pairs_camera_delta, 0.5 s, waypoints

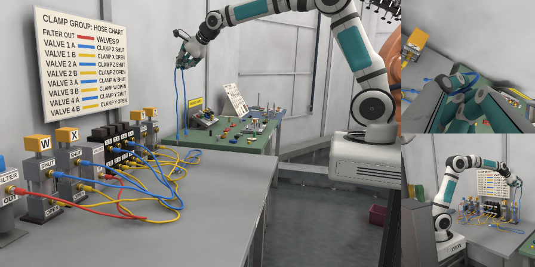R -85 -290 1293, -58 55 60, 65 -14 75, 15, tips 0 -11 148, -20 6 93, 15 22 146, -6 7 147, 12 4 124. Base. Camera 393, 1 -98 -22

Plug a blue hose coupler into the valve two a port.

position x=+0 y=+0 z=+0 grip=-15 thumb thumb_x=+0 thumb_y=+6 thumb_z=-3 index index_x=+0 index_y=+0 index_z=+0 middle middle_x=+0 middle_y=+0 middle_z=+0 ring ring_x=+3 ring_y=-3 ring_z=-2 little little_x=+0 little_y=+0 little_z=+0 | base forward=+0 left=+0 turn_left=+0.0
